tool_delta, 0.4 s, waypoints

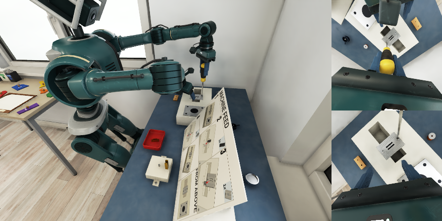R 90 477 739, 33 86 38, 75 0 -67, 80. L 183 356 773, 0 100 -1, -33 1 95, 29. Base. Camera 577, -4 62 79, 100 7 0

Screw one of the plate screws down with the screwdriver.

R500500501499499501500 L501500492499500444471 B500500500
